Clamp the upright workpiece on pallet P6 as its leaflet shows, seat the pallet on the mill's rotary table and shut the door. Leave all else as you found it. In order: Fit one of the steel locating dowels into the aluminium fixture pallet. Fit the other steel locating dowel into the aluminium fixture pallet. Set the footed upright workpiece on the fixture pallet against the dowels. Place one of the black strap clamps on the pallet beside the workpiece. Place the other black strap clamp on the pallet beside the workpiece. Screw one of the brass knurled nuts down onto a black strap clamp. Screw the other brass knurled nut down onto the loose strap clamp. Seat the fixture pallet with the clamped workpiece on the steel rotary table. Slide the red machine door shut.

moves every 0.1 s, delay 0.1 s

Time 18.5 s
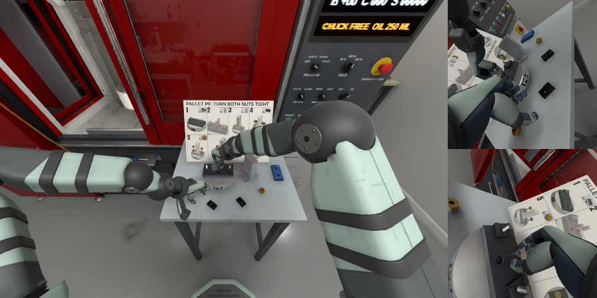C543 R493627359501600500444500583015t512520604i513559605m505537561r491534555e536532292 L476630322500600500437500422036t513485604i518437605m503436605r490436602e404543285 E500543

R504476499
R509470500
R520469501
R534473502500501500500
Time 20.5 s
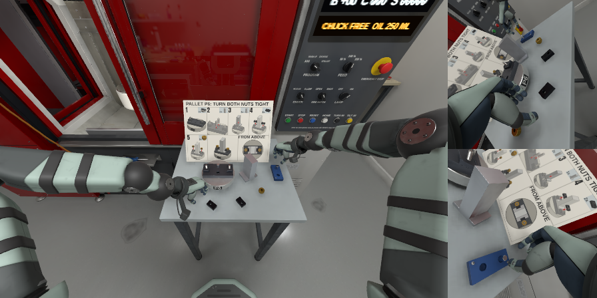C544 R562627367500600499449501586015t512520604i513559605m505537562r491534556e577534291 L476630322500600500437500422036t513485604i518437605m503436605r490436602e404543285 E500543

R502505499
hold
hold
R499499499
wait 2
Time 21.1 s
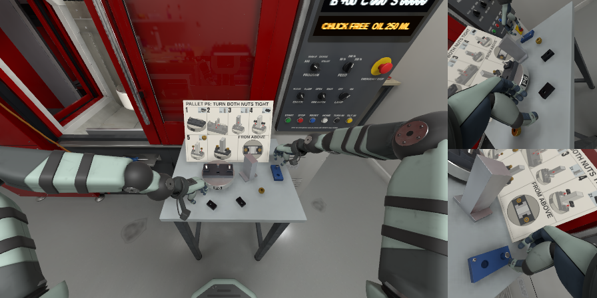C543 R563629367500600499449501586015t512520604i513559605m505537562r491534556e578536292 L476630322500600500437500422036t513485604i518437605m503436605r490436602e404543285 E500543

R500499499500501500500
hold
hold
R498502498
R498506497500500499500
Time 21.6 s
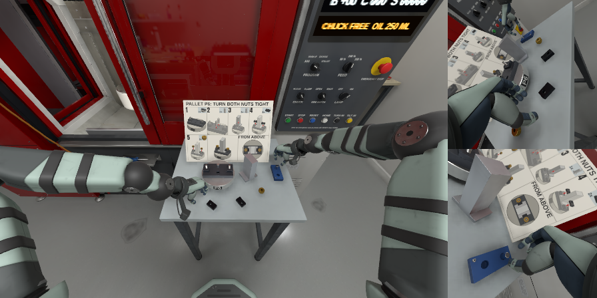C543 R563629367500600499450501587015t512520604i513559605m505537562r491534556e578536292 L476630322500600500437500422036t513485604i518437605m503436605r490436602e404543285 E500543

R498511497
R499513497
R499512498
R500510499
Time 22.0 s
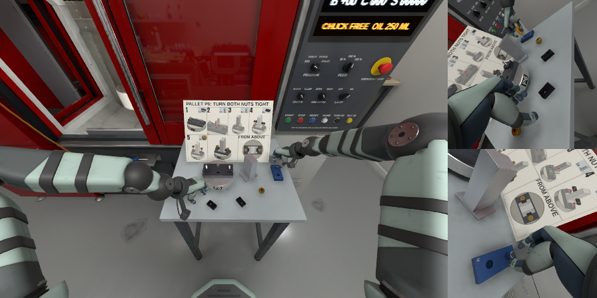C543 R562633366501600499450502587015t512520604i513559605m505537562r491534556e577538293 L476630322500600500437500422036t513485604i518437605m503436605r490436602e404543285 E500543

R500507499
R500503499
R500501499
hold
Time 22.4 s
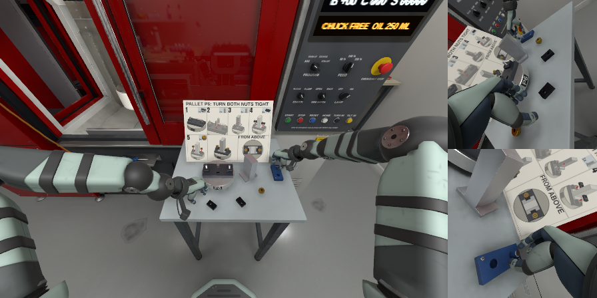C544 R562637366501600499450502587015t512520604i513559605m505537562r491534556e577539295 L476630322500600500437500422036t513485604i518437605m503436605r490436602e404543285 E500543

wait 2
Rt500503500i500497500
Rt500505500i500495500
Ri500495500
Rt500504500i500495500
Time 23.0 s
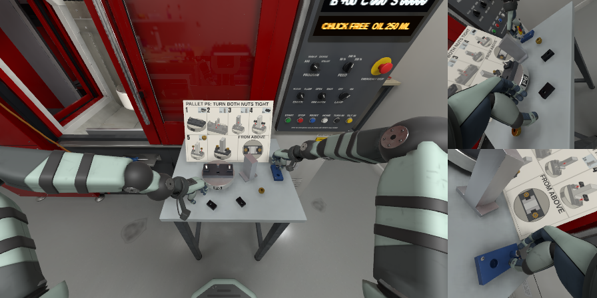C543 R562637366501600499450502587012t513522604i513557605m505537562r491534556e577540295 L476630322500600500437500422036t513485604i518437605m503436605r490436602e404543285 E500543

Rt500504500i500495500
Rt500504500i500495500
Rt500504500i501494500
Rt500504500i501494500
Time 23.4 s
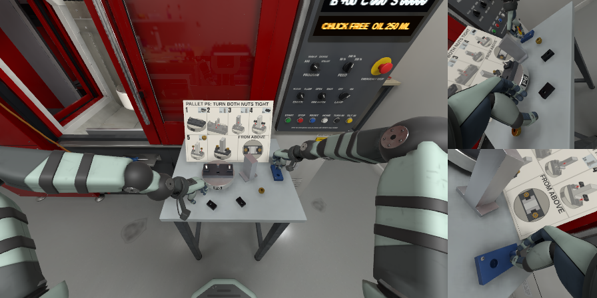C543 R562637366501600499450502587004t513527604i513551606m505537562r491534556e577540295 L476630322500600500437500422036t513485604i518437605m503436605r490436602e404543285 E500543

Rt500502499i500497499
Rt501507498i501493497m500500499r500500499
Rt501511496i502490495m500500497r500500497
Rt501512496i502489496
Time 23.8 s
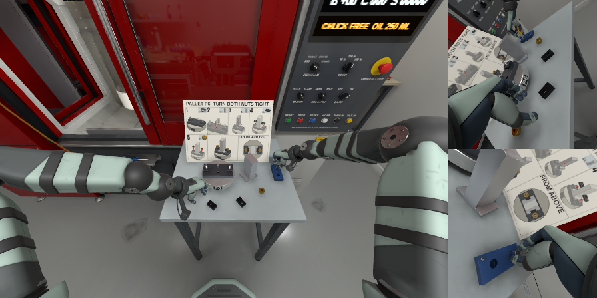C543 R562637366501600499450502587002t513528605i513549606m505537562r491534555e577540295 L476630322500600500437500422036t513485604i518437605m503436605r490436602e404543285 E500543

Rm500500497
Rm500500497r500500498
Ri502488496r500500498
Rm500500497r500500498
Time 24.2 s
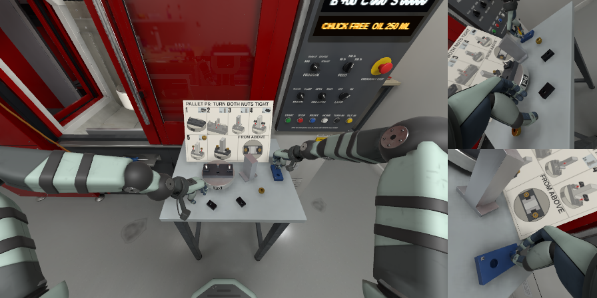C543 R562637366501600499450502587001t513529604i514549605m506537558r491534552e577540295 L476630322500600500437500422036t513485604i518437605m503436605r490436602e404543285 E500543

hold
R500496499m500500497r500501498
R500491499
R499483498
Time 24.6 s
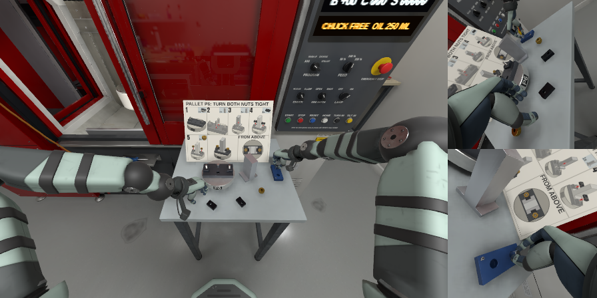C544 R562637366501600499450501587001t513529604i514548606m506537555r491534550e577539294 L476630322500600500437500422036t513485604i518437605m503436605r490436602e404543285 E500543

R499476498i501489496m500501498r500501498
R497469498
R494463498
R485459496500499500500
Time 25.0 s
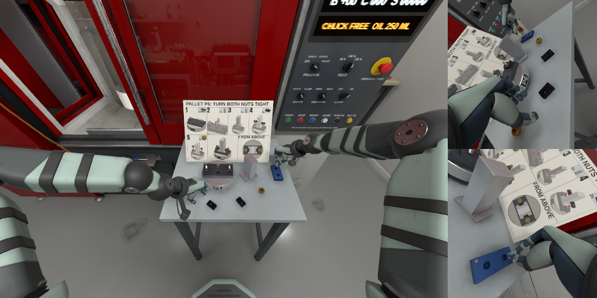C544 R562628366501600499450501587001t513529604i513548605m506538553r491535548e576534291 L476630322500600500437500422036t513485604i518437605m503436605r490436602e404543285 E500543

R474458493
R462462491500499500500
R454468489500498500500
R449477488
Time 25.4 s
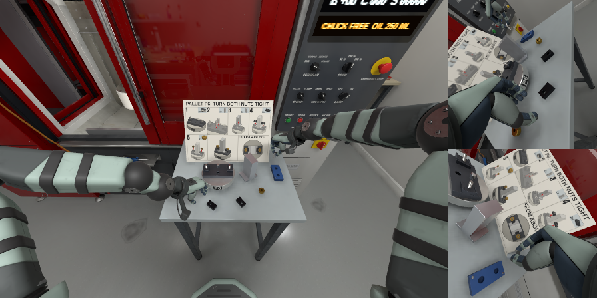C543 R552611364501600499449501586001t513529604i513548605m506538553r491535547e571524284 L476630322500600500437500422036t513485604i518437605m503436605r490436602e404543285 E500543

R447484488500498500500
R445489488500498500500e474492496
R444494487500498500500
R445499486500498500500
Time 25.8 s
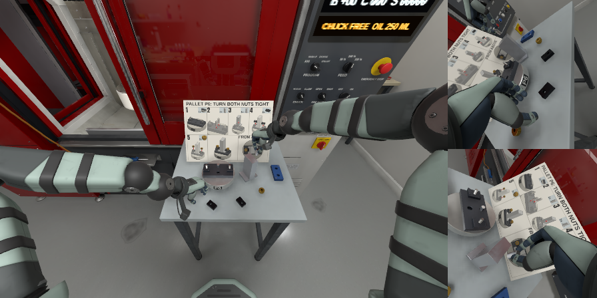C543 R530604359501600499446501584001t513529604i513548605m506538553r491535547e560518280 L476630322500600500437500422036t513485604i518437605m503436605r490436602e404543285 E500543

R444503486
R447508487500498501500
R454514489
R464520491
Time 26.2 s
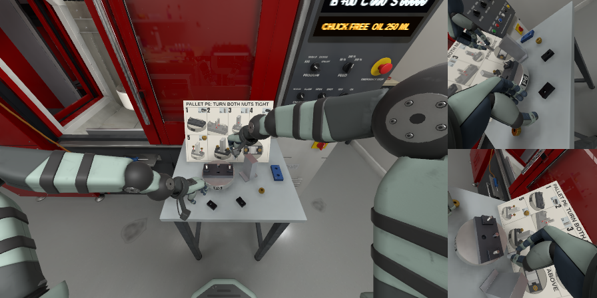C543 R507605354501600499444501583001t513529604i513548605m506538553r491535547e547518280 L476630322500600500437500422036t513485604i518437605m503436605r490436602e404543285 E500543

R475525494501499500500
R485525495
R490522496
R494516497
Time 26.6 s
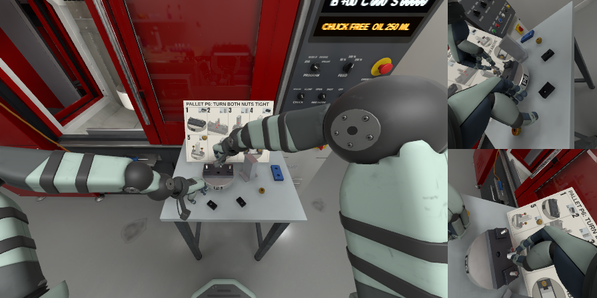C543 R495615352501600500443501582001t513529604i513548605m506538553r491535547e539522283 L476630322500600500437500422036t513485604i518437605m503436605r490436602e404543285 E500543

R497509498
R500504498
hold
R501500499
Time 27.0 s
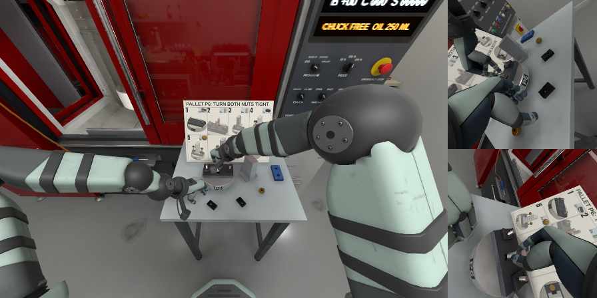C543 R493620351501600500443501582001t513529604i513548605m506538553r491535547e537525285 L476630322500600500437500422036t513485604i518437605m503436605r490436602e404543285 E500543

hold
hold
Rt502511497r500501499
hold
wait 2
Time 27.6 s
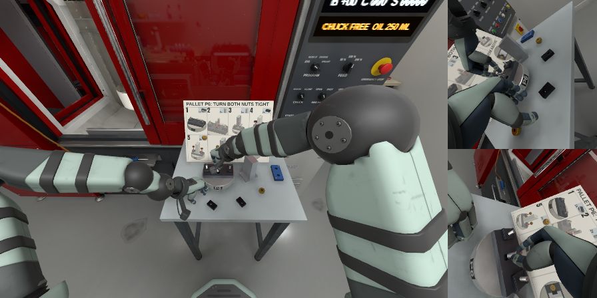C543 R493620351501600500443501582001t513529604i513548605m506538553r491536547e537525286 L476630322500600500437500422036t513485604i518437605m503436605r490436602e404543285 E500543

hold
R502499499
hold
hold
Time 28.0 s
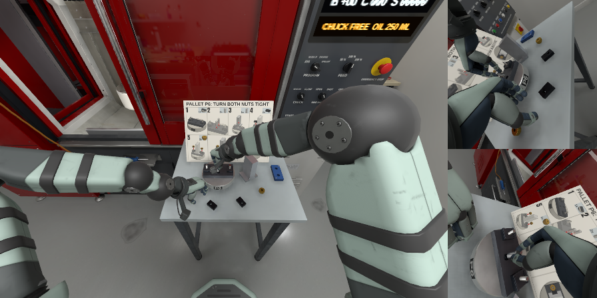C543 R493620351501600500443501582001t513529604i513548605m506538553r491536547e537525286 L476630322500600500437500422036t513485604i518437605m503436605r490436602e404543285 E500543

hold
R501500499
R502502499499500501500
R502504500498500502500
R502505500
R502504500499500501500
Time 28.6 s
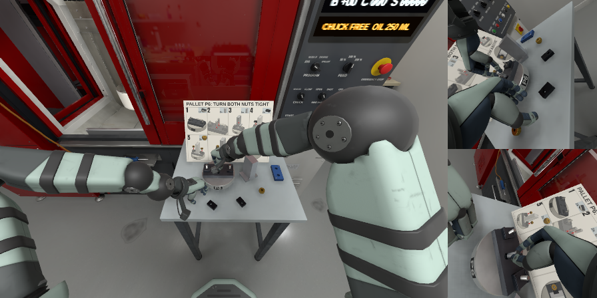C543 R494621351500600499443501582001t513529604i513548605m506538553r491536547e538526287 L476630322500600500437500422036t513485604i518437605m503436605r490436602e404543285 E500543

R502504500
R501504499
R501504499
R501504499
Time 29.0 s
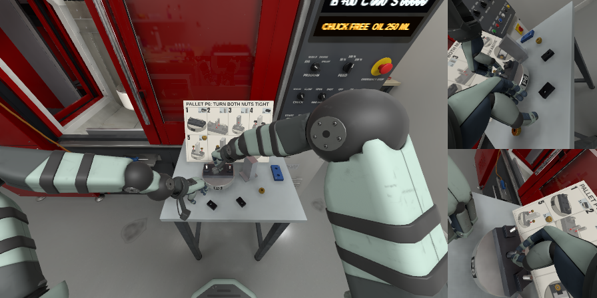C543 R494623352499600498443502582001t513529604i513548605m506538553r491536547e538527288 L476630322500600500437500422036t513485604i518437605m503436605r490436602e404543285 E500543

R501504499
R501504499
R501504499
R501504499
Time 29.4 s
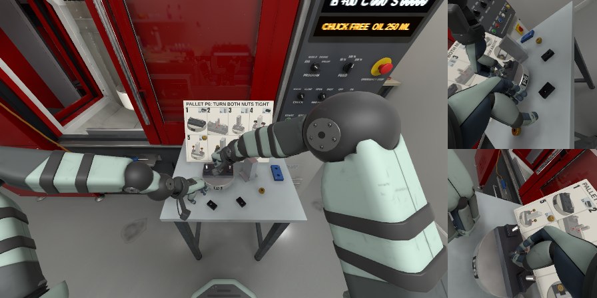C543 R494625352499600497443502582001t513529604i513548605m506538553r491536547e538528289 L476630322500600500437500422036t513485604i518437605m503436605r490436602e404543285 E500543

R502503499
R502502499
hold
hold
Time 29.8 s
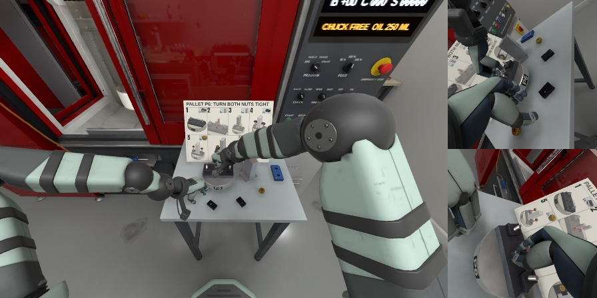C543 R494626352499600498443502582001t514529604i513548605m506538553r491536547e538529290 L476630322500600500437500422036t513485604i518437605m503436605r490436602e404543285 E500543

Rt500506498i501494498
Rt500499500i500499500
Ri500501500
hold
Rt500499500i500501500
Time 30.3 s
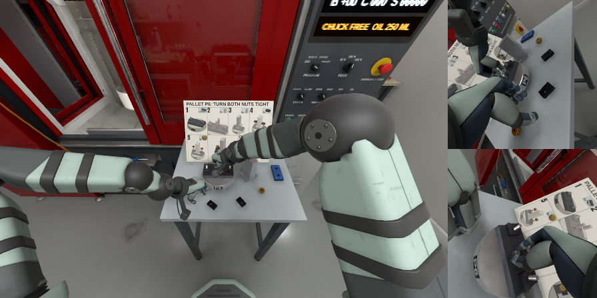C543 R494627352499600498443502582004t514527605i513550606m506538553r491536547e538529290 L476630322500600500437500422036t513485604i518437605m503436605r490436602e404543285 E500543

Ri500501500
Rt500495500i499505500m500500501
Rt499492500i499509499m500500502r500499504
Rt499490500i499511500m500499506
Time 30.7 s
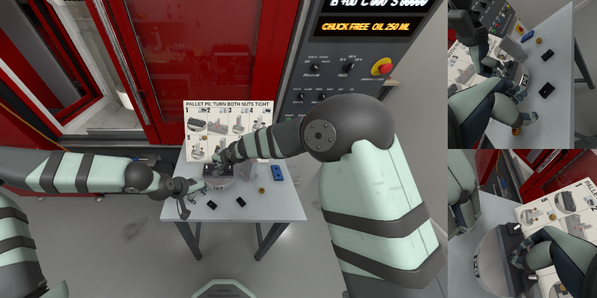C543 R494627351499600498443502582008t514525605i513552606m506538553r491536547e537529290 L476630322500600500437500422036t513485604i518437605m503436605r490436602e404543285 E500543

Rt499489500i500512500m500499504r500499504
Rt500489500i500511500m500499506r500499504
Rt500488500i500511500m500500505r500499504
Rt500488500i500511500r500499504
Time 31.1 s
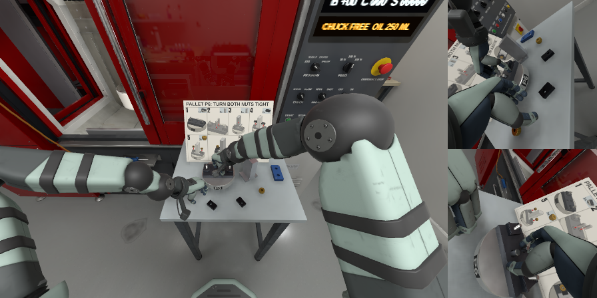C543 R494627351499600498443502582027t513512605i512567605m506536559r491535552e537529290 L476630322500600500437500422036t513485604i518437605m503436605r490436602e404543285 E500543

Rt500488500i500511500
Rt500489500i500511500
hold
hold
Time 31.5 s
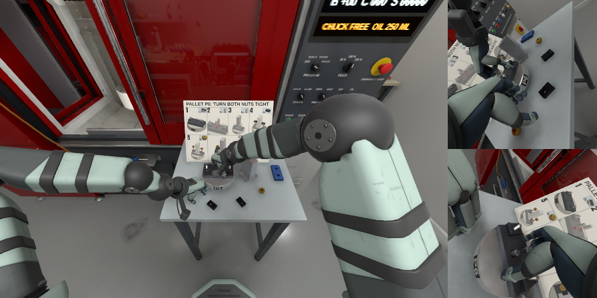C543 R494627352499600498443502582049t512498605i512581606m506537562r491534555e537529290 L476630322500600500437500422036t513485604i518437605m503436605r490436602e404543285 E500543

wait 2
R501499499
R501494499
R501487499
R501478499
R502471499
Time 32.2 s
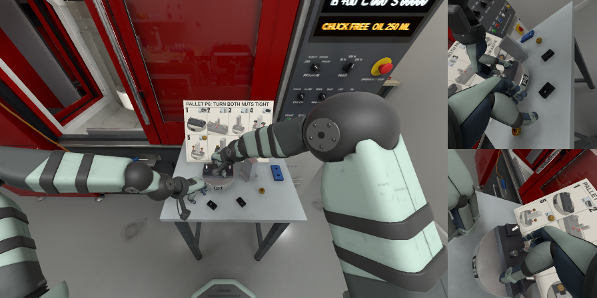C544 R494624351499600497443502582052t512495605i512583606m506537562r491534555e538528288 L476630322500600500437500422036t513485604i518437605m503436605r490436602e404543285 E500543

R509466500500501500500
R519464502
R531467505501502500500
R541476508501504499500
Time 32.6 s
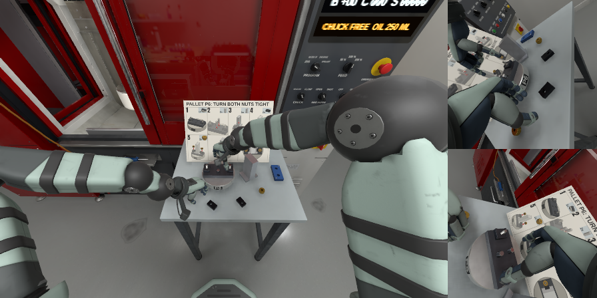C543 R497611352499600498444502583052t512495605i512583606m506537562r491534555e542521283 L476630322500600500437500422036t513485604i518437605m503436605r490436602e404543285 E500543

R546485508501504499500
R545492508501504499500
R540498507500504499500
R535501507500503499500
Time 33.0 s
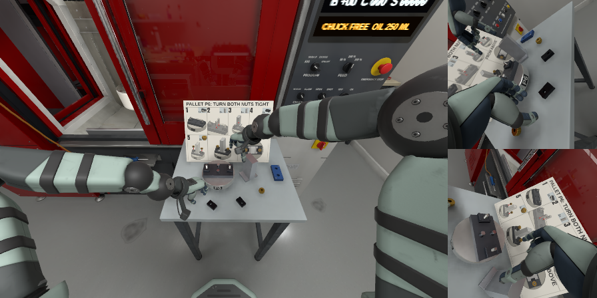C543 R514604356500600499448501586052t512495605i512583606m506537562r491534555e551518280 L476630322500600500437500422036t513485604i518437605m503436605r490436602e404543285 E500543

R528504505501502500500
R520508503501501500500
R513509501
R507506500
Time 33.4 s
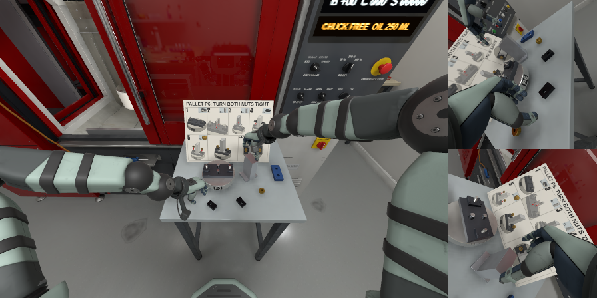C543 R526606359501600500451501587052t512495605i512583606m506537562r491534555e557518281 L476630322500600500437500422036t513485604i518437605m503436605r490436602e404543285 E500543

R504503500
hold
hold
hold
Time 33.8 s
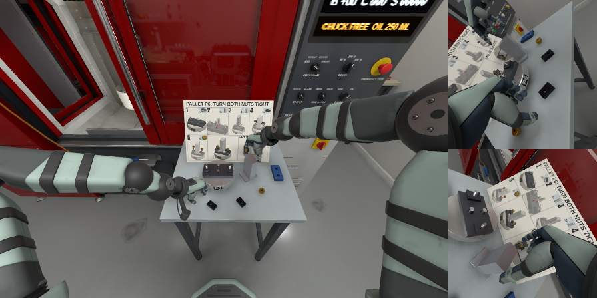C543 R528608359501600500451501587052t512495605i512583606m506537562r491534555e558519282 L476630322500600500437500422036t513485604i518437605m503436605r490436602e404543285 E500543

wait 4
Ri501500500m500500501
Rt500499500i502502500m499500510r500499504
Rt500497499i503504499m498508527r500501521
R500499499500501500500t500495499i504505499m498533540r498522542
Rt500495499i504504499m499550532r498546543
Rm500539517r497554525
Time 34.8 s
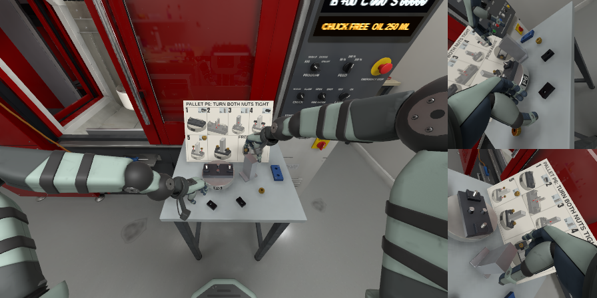C543 R528608359501600500452501588059t512493604i515585605m504544590r491535577e558519282 L476630322500600500437500422036t513485604i518437605m503436605r490436602e404543285 E500543

Rm500523501r500534506
Rm500511499r500518498
hold
hold
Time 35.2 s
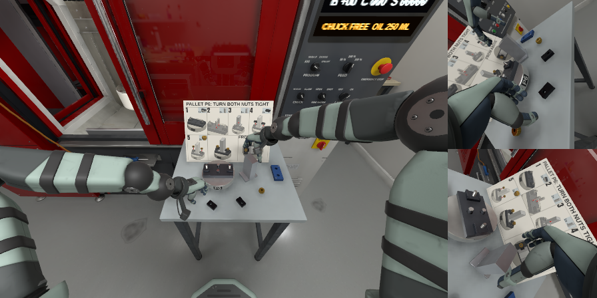C543 R528608359501600500452501588080t512490603i518589604m503586605r489586603e558519282 L476630322500600500437500422036t513485604i518437605m503436605r490436602e404543285 E500543

Rm500501500
R501501498t500506501i500498501m500498500r500498500
R500504498i500495501m500495500r500495500
R500509498500499500500m500495500
R500513498i500496500m500495500r500496500
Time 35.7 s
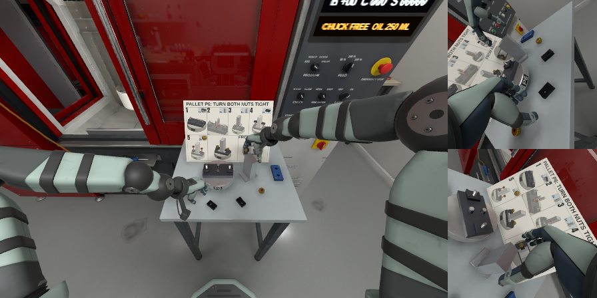C543 R528609359501600500452501588080t513494604i518587605m503588605r489587602e558519282 L476630322500600500437500422036t513485604i518437605m503436605r490436602e404543285 E500543

R500516498t500505501i500498501m500499500
R500516498t500501500i500499500m500498500
R501516498
R501514499t500498500
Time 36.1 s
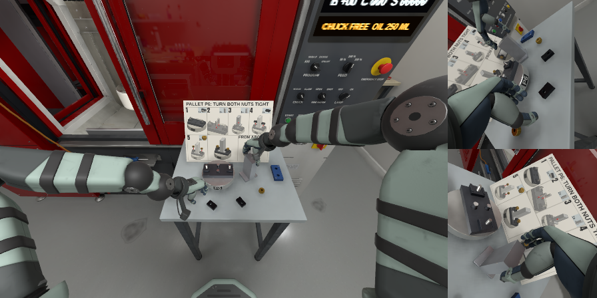C543 R528615359501600499451501587073t513498605i518583606m503584605r489584602e557522285 L476630322500600500437500422036t513485604i518437605m503436605r490436602e404543285 E500543

R501511499
R500507499
R500504499
R500502499
